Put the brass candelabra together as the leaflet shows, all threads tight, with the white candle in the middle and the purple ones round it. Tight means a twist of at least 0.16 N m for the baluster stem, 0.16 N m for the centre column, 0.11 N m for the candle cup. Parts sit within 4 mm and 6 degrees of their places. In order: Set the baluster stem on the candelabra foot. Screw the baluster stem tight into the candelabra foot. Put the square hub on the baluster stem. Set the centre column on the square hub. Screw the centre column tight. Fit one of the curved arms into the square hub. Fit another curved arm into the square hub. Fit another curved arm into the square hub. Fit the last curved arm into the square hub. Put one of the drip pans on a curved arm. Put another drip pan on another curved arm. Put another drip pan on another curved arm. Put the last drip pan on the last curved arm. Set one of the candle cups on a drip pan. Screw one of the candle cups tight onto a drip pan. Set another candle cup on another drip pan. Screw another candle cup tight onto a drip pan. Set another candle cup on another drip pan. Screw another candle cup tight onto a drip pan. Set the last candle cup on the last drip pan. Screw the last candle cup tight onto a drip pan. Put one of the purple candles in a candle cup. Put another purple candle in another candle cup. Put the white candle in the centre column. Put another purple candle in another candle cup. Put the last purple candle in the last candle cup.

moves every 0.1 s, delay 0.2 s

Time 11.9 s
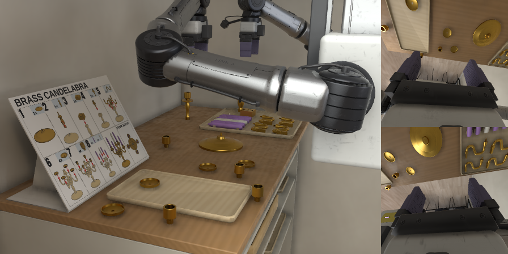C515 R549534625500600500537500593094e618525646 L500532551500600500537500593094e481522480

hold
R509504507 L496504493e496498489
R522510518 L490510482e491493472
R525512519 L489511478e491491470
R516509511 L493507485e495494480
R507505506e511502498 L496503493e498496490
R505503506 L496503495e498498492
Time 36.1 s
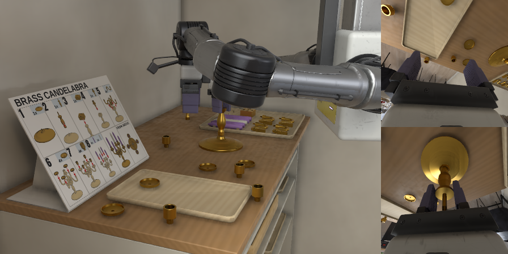C515 R525582613500600500579500562035e563550684 L498558519500600500506500600094e521525442

R501500499500537500508
R500500499500515500500
R500500499
hold
hold
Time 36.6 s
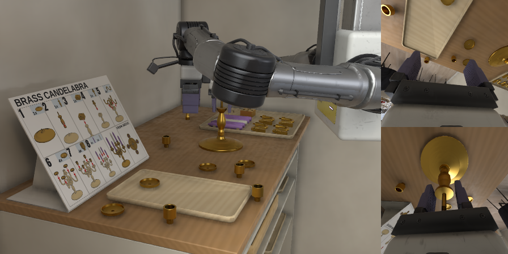C515 R525582613500600500599500488043e563551684 L498558519500600500506500600094e521525442

R500500499500474500500
R500500499500450500500e500497501
R500500499500438500500
R500500500500438499500
R500500500500438499500
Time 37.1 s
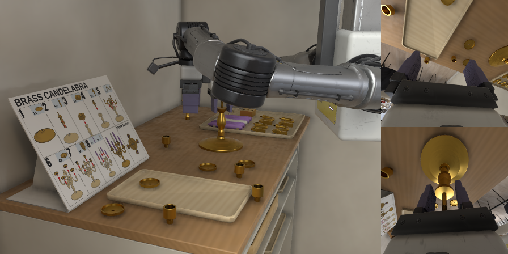C515 R525582613499600500594500533043e563550684 L498558519500600500506500600094e521525442

R500500500500438500500
R500500500500437500500
R500500500500438500500e500498500
R500500500500438500500
R500500500500438500500
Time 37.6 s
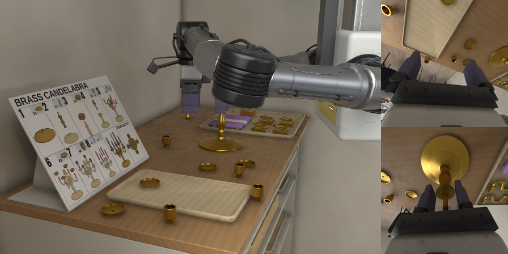C515 R525582613500600500511500599043e563550684 L498558519500600500506500600094e521525442

R500500500500438500500
R500500500500438500500e499497499
R500500500500437500500
R500500500500438500500
R500500500500438500500
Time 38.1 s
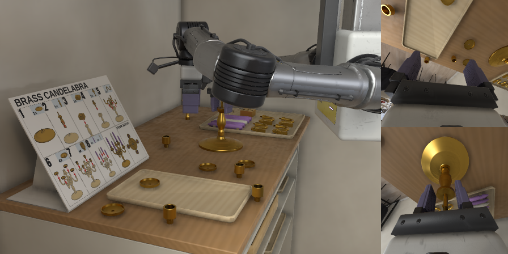C515 R525582613500600500415500553043e563550684 L498558519500600500506500600094e521525442

R500500500500438500500
R500500500500437500500
R500500500500437500500e501497502
R500500500500437500500
R500500500500438500500
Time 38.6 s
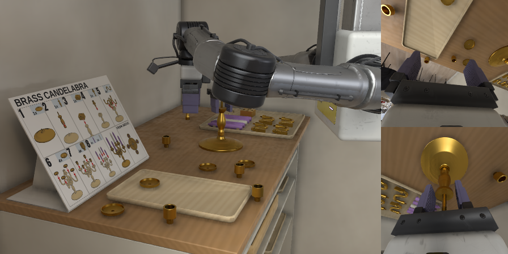C515 R525582613500600500415500447043e563550684 L498558519500600500506500600094e521525442

R500500500500438500500
R500500500500441500487
R500500500500462500500
hold
hold
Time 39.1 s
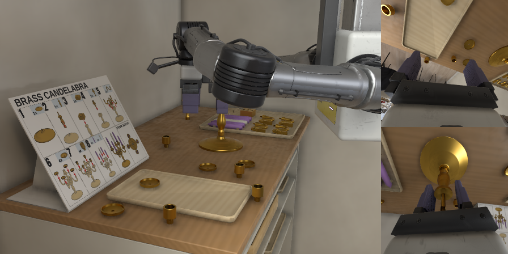C515 R525582613500600500506500400043e563549684 L498558519500600500506500600094e521525442

hold
hold
hold
hold
R500500498499504500500
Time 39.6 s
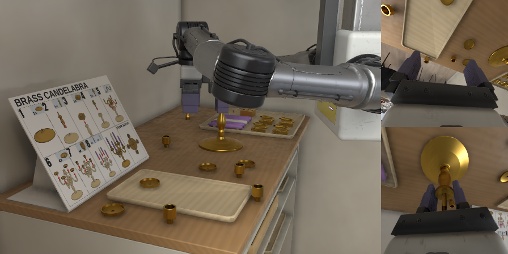C515 R525582613500600501511501401036e563550684 L498558519500600500506500600094e521525442

R500500498499525500500
R500500498499548500500e500497500
R500500498499560500500
R500500498500563501500
R500500498500563501500
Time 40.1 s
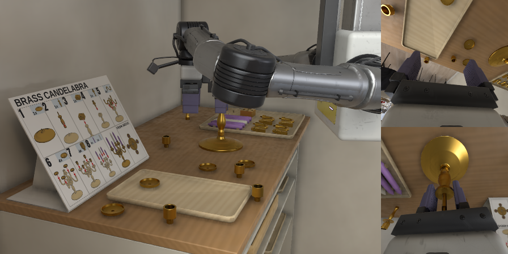C515 R525582613500600500467501406035e563549684 L498558519500600500506500600094e521525442

R500500498499563500500
R500500498499563500500
R500500498500563500500
R500500498500564500500e500497501
R500500498500563501500
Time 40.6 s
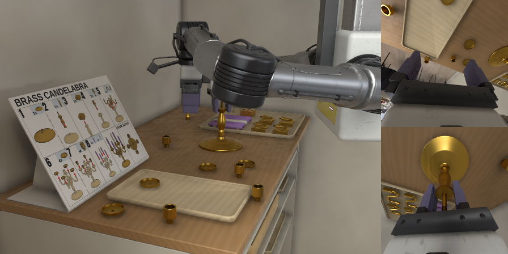C515 R525582613500600500401500488035e563550684 L498558519500600500506500600094e521525442

R500500498500563501500
R500500498500563501500
R500500498500563501500
R500500498500563500500
R500500498500564500500
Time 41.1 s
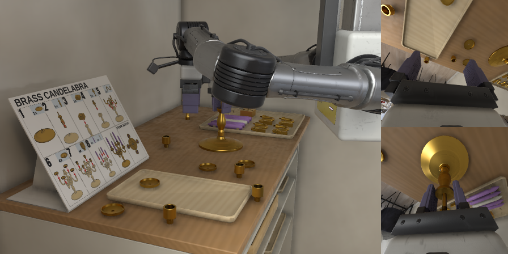C515 R525582613500600500446500584035e563550684 L498558519500600500506500600094e521525442

R500500498500564500500
R500500498500564500500e499499499
R500500498500563500500
R500500498500563500500
R500500498500563500500
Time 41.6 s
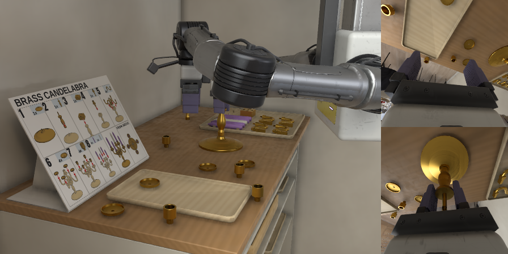C515 R525582613500600500553500585035e563550684 L498558519500600500506500600094e521525442

R500500498500563500500
R500500498500559500515e499498500
R500500498500538500508
R500500498500516500500
hold
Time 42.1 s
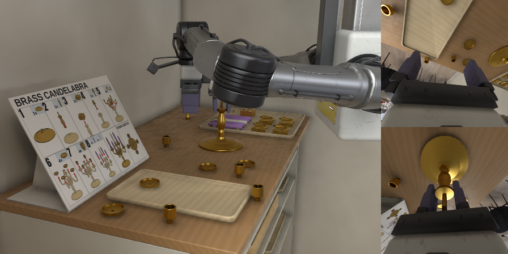C515 R525582613500600500600500495035e563551684 L498558519500600500506500600094e521525442

hold
hold
hold
hold
R500500500500475500500
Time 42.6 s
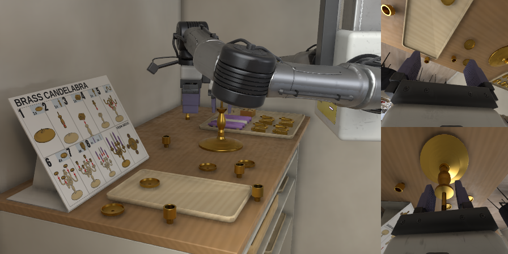C515 R525582613500600500599500489043e563550683 L498558519500600500506500600094e521525442

R500500500500450500500
R500500500500438500500
R500500500500438500500
R500500500500438500500
R500500500500438500500
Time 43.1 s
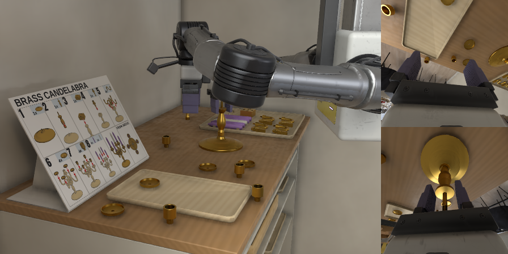C515 R525582613500600500585500553043e563550684 L498558519500600500506500600094e521525442

R500500500500437500500e500497500
R500500500500437500500
R500500500500438500500
R500500500500438500500
R500500500500438500500
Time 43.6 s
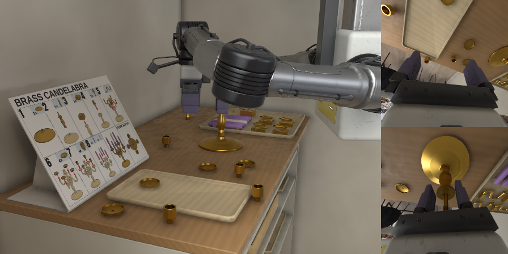C515 R525582613500600500488500599043e563550684 L498558519500600500506500600094e521525442

R500500500500438500500e501497502
R500500500500437500500
R500499500500437500500
R500500500500437500500
R500500500500438500500
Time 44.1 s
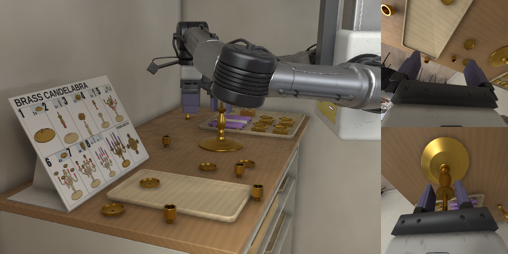C515 R525582613500600500406500533043e563549684 L498558519500600500506500600094e521525442

R500500500500438500500
R500500500500438500500e500497501
R500500500500437501500
R500500501500437501500
R500500500500438500500
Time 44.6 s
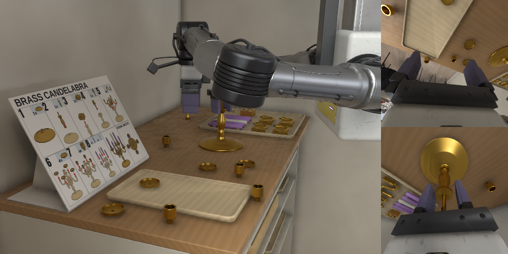C515 R525582613500600500430500429043e563549684 L498558519500600500506500600094e521525442

R500500500500442500487
R500500500500462500500
hold
hold
hold
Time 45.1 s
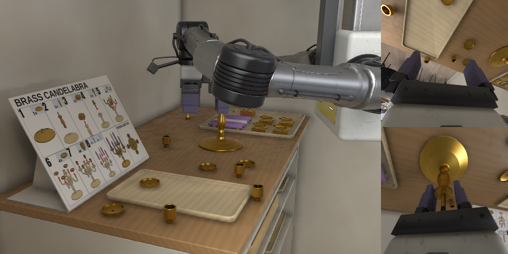C515 R525582613500600500511500401037e563549684 L498558519500600500506500600094e521525442

hold
R500500498500504500500
R500500498500525500500
R500500498499548500500
R500500498500561500500e500499501
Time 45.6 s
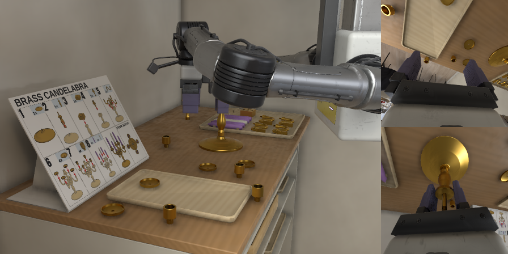C515 R525582613500600500506500400036e563549684 L498558519500600500506500600094e521525442

R500500498500563500500
R500500498500563500500
R500500498500563500500
R500500498500563500500
R500500498500564500500e500499501
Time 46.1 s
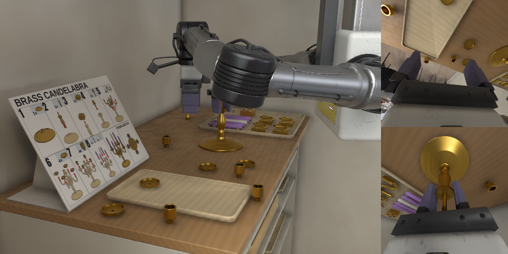C515 R525582613500600500416500446036e563550684 L498558519500600500506500600094e521525442

R500500498500564500500
R500500498500564500500
R500500498500563500500
R500500498500563501500
R500500498500563501500e499498499
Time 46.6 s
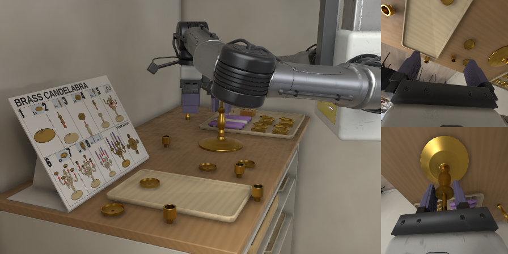C515 R525582613500600500415500553036e563550684 L498558519500600500506500600094e521525442

R500500498500564500500
R500500498500563500500
R500500498500564500500
R500500498500563500500
R500500498500563500500
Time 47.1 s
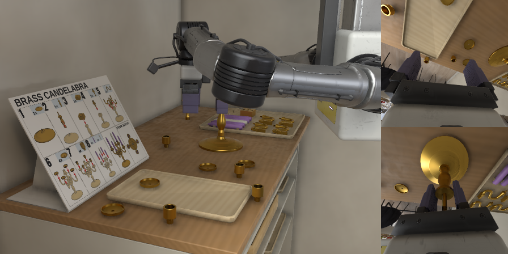C515 R525582613500600500510500599036e563550684 L498558519500600500506500600094e521525442

R500500498500563500500e500498501
R500500498500564500500
R500500498500564500500
R500500498500560500514
R500500498500539500508
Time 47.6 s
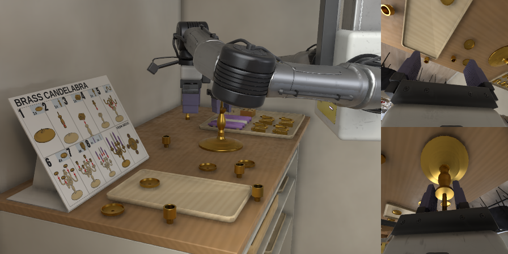C515 R525582613500600500594500534036e563550684 L498558519500600500506500600094e521525442

hold
R500500498500503500500
hold
hold
hold
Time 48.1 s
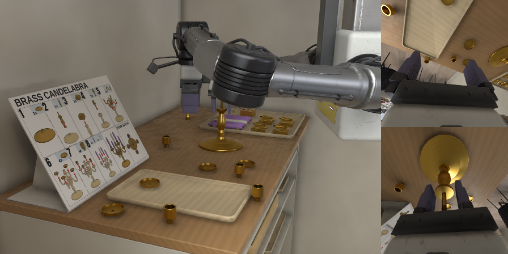C515 R525582613500600500599500489044e563551684 L498558519500600500506500600094e521525442

hold
hold
R500500501500476500500
R500500501500452500500
R500500501500440500500
R500500500500439500500e501497502
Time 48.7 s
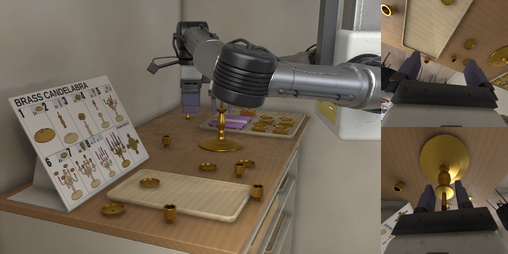C515 R525582613500600500600500501044e563551684 L498558519500600500506500600094e521525442

R500500500500439500500
R500500500500440500500
R500500500500440500500
R500500500500439500500
R500500500500439500500
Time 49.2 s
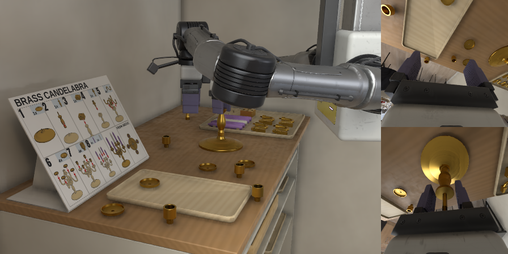C515 R525582613500600500546500589044e563550684 L498558519500600500506500600094e521525442

R500500500500440500500e500498500
R500500500500439500500
R500500500500440500500
R500500500500440500500
R500500500500439500500
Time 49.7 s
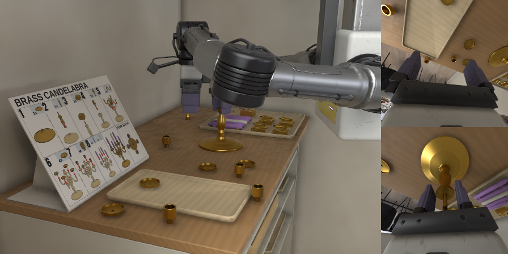C515 R525582613500600500442500582044e563550684 L498558519500600500506500600094e521525442

R500500500500439500500e500497501
R500500500500439500500
R500500500500439500500
R500500500500439500500
R500500500500440500500
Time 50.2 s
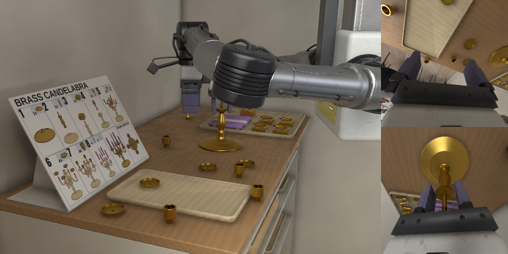C515 R525583613500600500401500487044e563549684 L498558519500600500506500600094e521526442

R500500500500440500500
R500500500500439500500e501496502
R500500500500439500500
R500500500499439500500
R500500500499439500500
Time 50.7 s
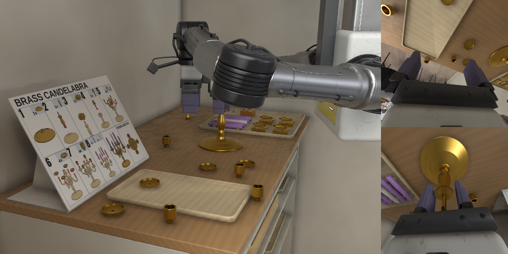C515 R525583613500600500466500406044e563549684 L498558519500600500506500600094e521525442

R500500500500439500500
R500500500500443501460
R500500500500463500460
R500500501500486500460
R500500500
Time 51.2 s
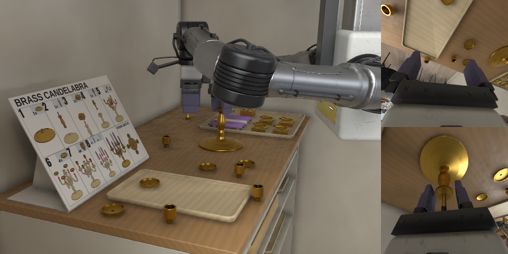C515 R525583613500600500567500426044e563549684 L498558519500600500506500600094e521525442

R500500500500500500461
hold
hold
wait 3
R500500500500524500500
R500500500500547500500
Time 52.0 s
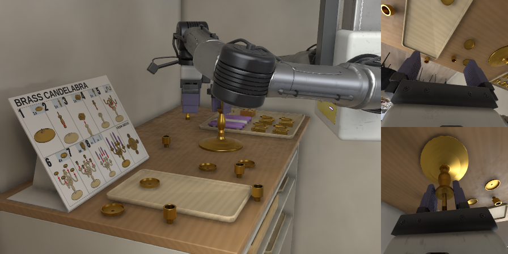C515 R525583613500600500576500435035e563549684 L498558519500600500506500600094e521525442

R501500500500557500500e500498500
R501500499500557500500
R501500499500558500500
R501500499500559500500
R501500499500558500500
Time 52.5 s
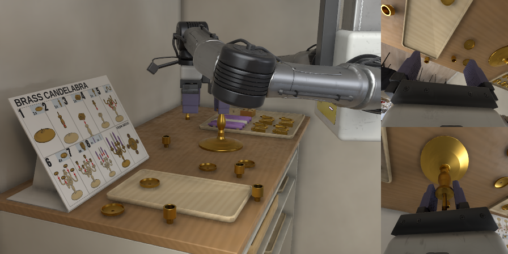C515 R525583613500600500513500401035e563549684 L498558519500600500506500600094e521526442

R501500499500558500500
R501500499500558500500e500499500
R500500499500558500500
R500500499500558500500
R500500499500558500500
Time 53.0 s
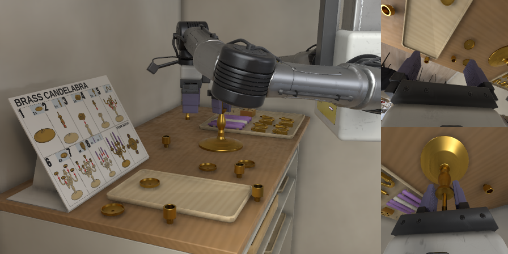C515 R525583613500600500420500440035e563550684 L498558519500600500506500600094e521525442

R500500499500558500500e500497501
R500500499500558500500
R500500499500558500500
R500500499500558500500
R500500499500558500500
